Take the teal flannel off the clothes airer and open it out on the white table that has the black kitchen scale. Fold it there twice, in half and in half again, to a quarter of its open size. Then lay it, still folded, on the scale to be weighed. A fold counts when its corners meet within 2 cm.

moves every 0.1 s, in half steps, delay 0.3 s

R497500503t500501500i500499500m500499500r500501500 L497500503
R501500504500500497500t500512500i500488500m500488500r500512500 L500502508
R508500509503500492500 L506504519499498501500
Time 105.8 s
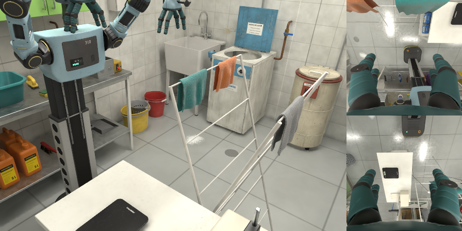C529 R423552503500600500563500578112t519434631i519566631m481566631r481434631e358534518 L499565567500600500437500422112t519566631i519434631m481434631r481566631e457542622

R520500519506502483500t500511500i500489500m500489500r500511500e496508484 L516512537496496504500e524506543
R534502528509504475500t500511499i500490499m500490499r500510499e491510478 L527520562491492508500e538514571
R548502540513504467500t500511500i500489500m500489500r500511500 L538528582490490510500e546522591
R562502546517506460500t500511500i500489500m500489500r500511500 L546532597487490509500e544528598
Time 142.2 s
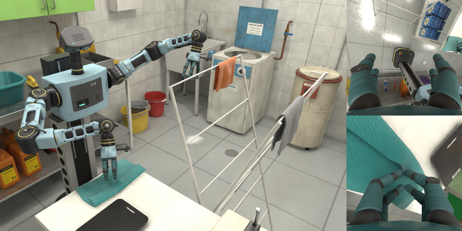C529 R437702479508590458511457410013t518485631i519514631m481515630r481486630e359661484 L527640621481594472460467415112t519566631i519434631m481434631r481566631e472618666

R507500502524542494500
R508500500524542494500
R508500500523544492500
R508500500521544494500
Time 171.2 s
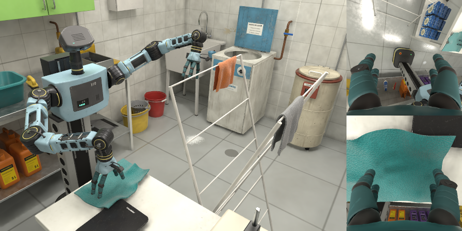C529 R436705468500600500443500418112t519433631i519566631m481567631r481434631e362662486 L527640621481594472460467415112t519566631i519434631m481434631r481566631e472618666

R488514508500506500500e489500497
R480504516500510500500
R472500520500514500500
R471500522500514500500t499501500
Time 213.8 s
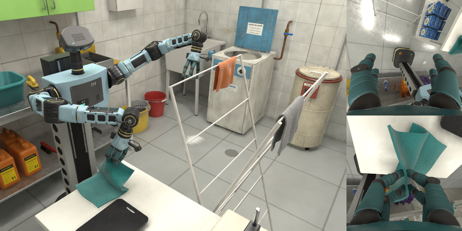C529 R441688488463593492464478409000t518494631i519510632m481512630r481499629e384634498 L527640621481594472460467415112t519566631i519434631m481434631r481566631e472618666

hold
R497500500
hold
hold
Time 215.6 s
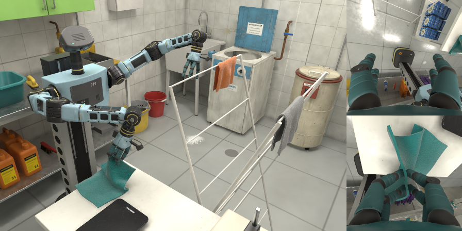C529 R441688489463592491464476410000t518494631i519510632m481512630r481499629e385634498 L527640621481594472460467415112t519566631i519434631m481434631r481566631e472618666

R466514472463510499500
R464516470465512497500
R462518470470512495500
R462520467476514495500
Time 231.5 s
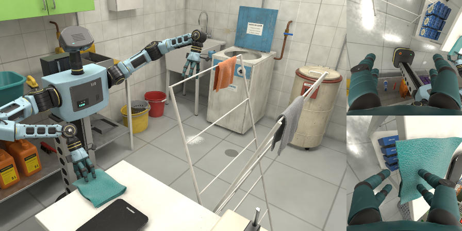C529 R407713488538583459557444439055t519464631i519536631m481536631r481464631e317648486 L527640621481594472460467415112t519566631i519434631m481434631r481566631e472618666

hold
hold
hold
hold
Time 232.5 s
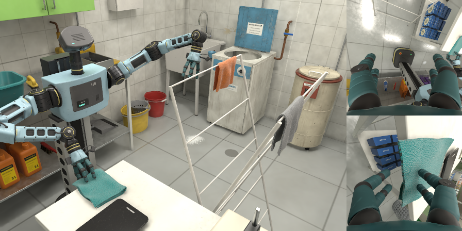C529 R408714488546575451551433445055t519464631i519536631m481536631r481464631e315650486 L527640621481594472460467415112t519566631i519434631m481434631r481566631e472618666

R505498493t500503500
R503496494t500507498i500489498m500490498r500510498
R503496494t500505500i500495500m500495500r500505500
R503496494t500504500i500495500m500496500r500505500
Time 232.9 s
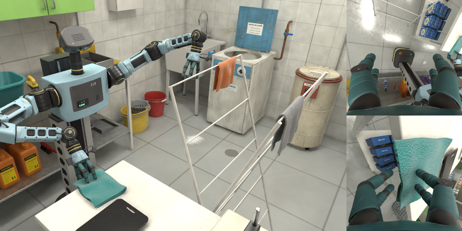C529 R410714486546574451551433445042t519472631i519529631m481530631r481471631e317650486 L527640621481594472460467415112t519566631i519434631m481434631r481566631e472618666

R503496494t500503501i500496501m500497501r500503501
R502496496t500504500i500496500m500496500r500504500
R502494496t500504500i500496500m500496500r500504500
Rt500505500i500495500m500495500r500505500
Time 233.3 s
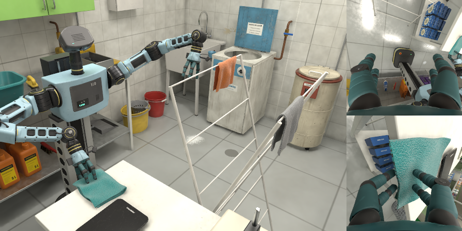C529 R410713485546574451551433445031t519477631i519524631m481524631r481477631e317649486 L527640621481594472460467415112t519566631i519434631m481434631r481566631e472618666

R499496499t500504500
R497496503t500504500i500495500m500496500r500505500
R496494504t500505500i500495500m500490500r500505500
R496494504503500503500i500494500m500495500r500505500
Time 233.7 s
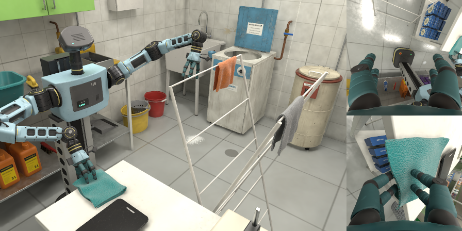C529 R411712484546574451551433445022t519482631i519520631m481521631r481481631e317649486 L527640621481594472460467415112t519566631i519434631m481434631r481566631e472618665

R496494504505500506500i500494500m500495500r500505500
R494496503507500507500t500499500i500494500m500494500r500505500
R494496503508500509500i500493499r500505500
R496496501507500507500i500493499m500493499r500506500
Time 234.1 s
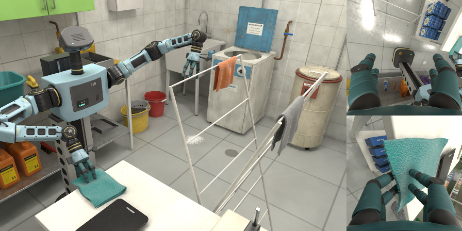C529 R411712485545575452551434445014t519486631i519517632m481516632r481485631e317649486 L527640621481594472460467415112t519566631i519434631m481434631r481566631e472618666

R497496503507500505500i500492499m500492499r500507500
R499496501506500503500m500496499r500507499
R499498501506500503500i500492499r500508499
Ri500492499m500496498r500509499
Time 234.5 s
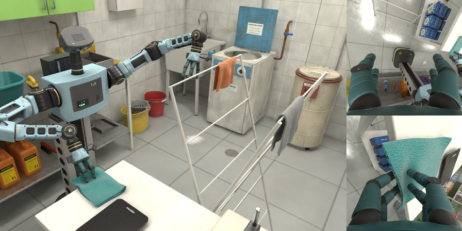C529 R410711485542579455554439442012t519485631i519513632m481515633r481488632e317648486 L527640621481594472460467415112t519566631i519434631m481434631r481566631e472618666

Ri500492499r500509499
Rt500504498i500492496m500489496r500508496
Rt500510497i500484492m500481493r500514492
Rt500514495i500478488m500473489r500521488
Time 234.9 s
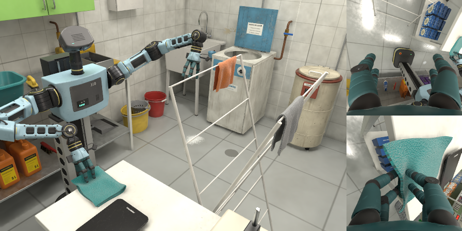C529 R410710485541581457555441441010t519484631i519510633m481517633r481492633e317648486 L527640621481594472460467415112t519566631i519434631m481434631r481566631e472618666

Rt500513495i500477488m500473488r500522488
Rr500521488
R497504500
hold
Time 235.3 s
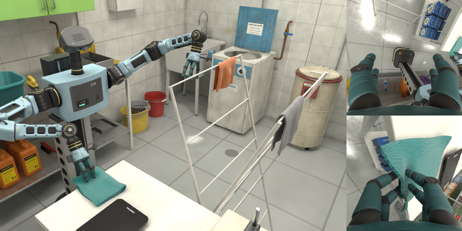C529 R410710485541581457555441441005t519487630i519509632m481515633r481494632e317648486 L527640621481594472460467415112t519566631i519434631m481434631r481566631e472618666

hold
R497498500503500503500
R499492499505500506500
R503478494511500512500
R506464492515500516500
R513454488519500518500
R519452485520500519500
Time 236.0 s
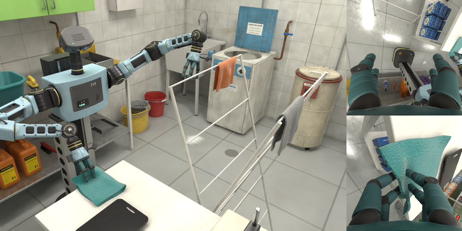C529 R410709485540581458555442440004t519488630i519508632m481515633r481495632e317648486 L527640621481594472460467415112t519566631i519434631m481434631r481566631e472618666

R526454481519500518500
R530458480518500516500
R526468484515500513500
R517478489511500509500
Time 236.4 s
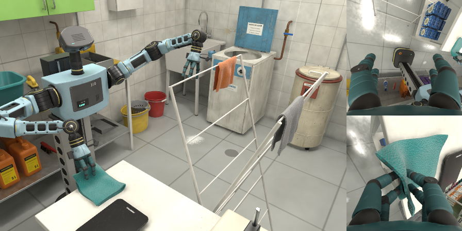C529 R412703484532588466560453435003t518488630i519507632m481514633r481495632e320644485 L527640621481594472460467415112t519566631i519434631m481434631r481566631e472618666

R509488495
hold
hold
hold
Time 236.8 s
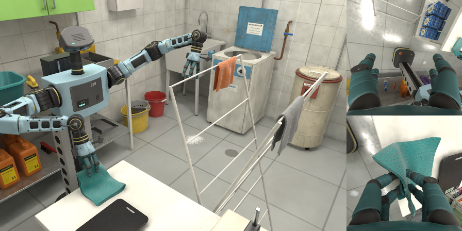C529 R416698481524594474564465431003t518488630i519507632m481514633r481494632e327641483 L527640621481594472460467415112t519566631i519434631m481434631r481566631e472618666

R497500500
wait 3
R504496496501498501500
R510492490504496504500
R522488480508494509500
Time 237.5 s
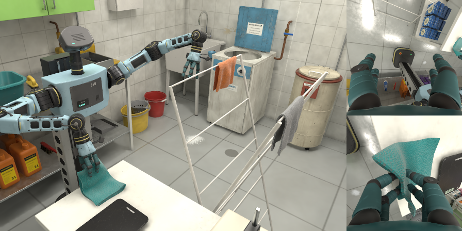C529 R417697481523594475564466431002t519488630i519506632m481514633r481494632e328640483 L527640621481594472460467415112t519566631i519434631m481434631r481566631e472618666

R531488474511492512500e548480496
R537492469514492512500
R541498468514494512500
R541508465514496512500
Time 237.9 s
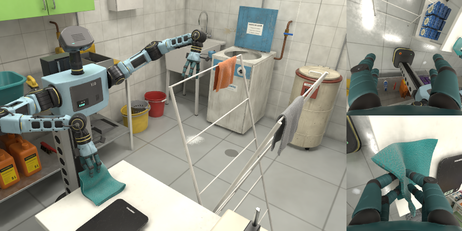C529 R419696479521595478567470432002t519488630i519506632m481514633r481494632e330639483 L527640621481594472460467415112t519566631i519434631m481434631r481566631e472618666

R540516466511498512500
R534518472508500509500
R523514478505500506500
Ri500480489
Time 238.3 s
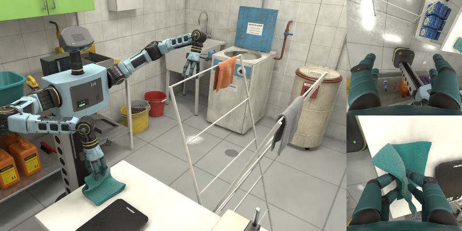C529 R426696473514598487571481432002t519488630i519506632m481513632r481494632e340637482 L527640621481594472460467415112t519566631i519434631m481434631r481566631e472618666

hold
hold
hold
hold
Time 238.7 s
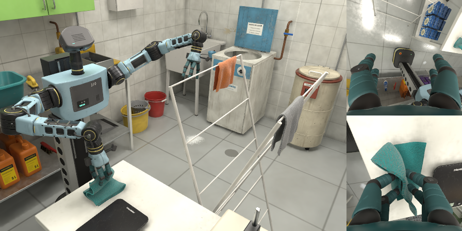C529 R430699470510599491572486431002t519488630i519506631m481513632r481494632e348638482 L527640621481594472460467415112t519566631i519434631m481434631r481566631e472618666

R500500500
hold
R499500501501502501500
R497500500503502503500
R499500499507506505500
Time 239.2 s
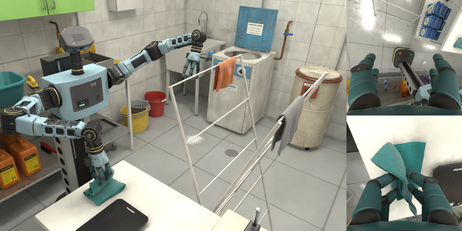C529 R430699470510599490571486431002t519488630i519506631m481513632r481494632e348638482 L527640621481594472460467415112t519566631i519434631m481434631r481566631e472618666

R501500499512512510500
R503500497518516513500
R504500496521520516500
R504502496521520516500
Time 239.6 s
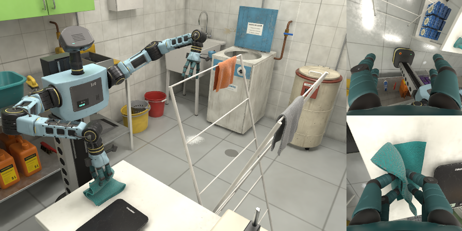C529 R430699470507600494570490429002t519488630i519506631m481513632r481494632e350638483 L527640621481594472460467415112t519566631i519434631m481434631r481566631e472618666

R504502496521520516500
R503502497519520515500
R503502497518518516500
R501502499515516513500
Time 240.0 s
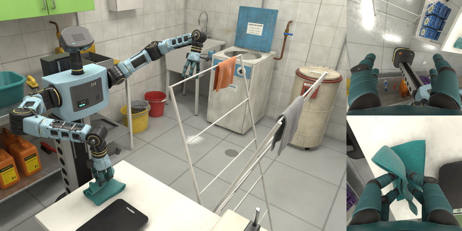C529 R431699469498600505561506421002t518487630i519506631m481513632r481493632e358639484 L527640621481594472460467415112t519566631i519434631m481434631r481566631e472618666

R501500499512512510500
R500500500508508506500
hold
R497500500
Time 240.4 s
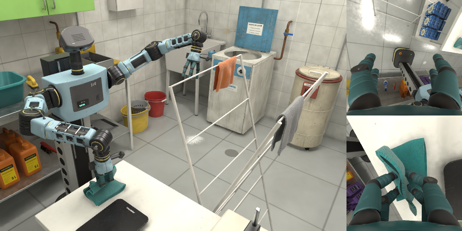C529 R432700469491598515553517417002t518487630i519506631m481513632r481493632e363640485 L527640621481594472460467415112t519566631i519434631m481434631r481566631e472618666

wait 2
R499502499
R503504497
R506508495
R509512495499498499500
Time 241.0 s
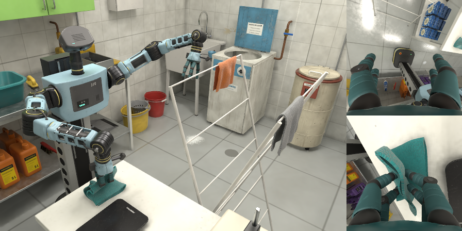C529 R432700469489598518551521416002t518487630i519506631m481513632r481493632e366641486 L527640621481594472460467415112t519566631i519434631m481434631r481566631e472618666

R507516496494496497500
R507518496492494494500e501498501
R503516497490492493500
R501512499492494494500
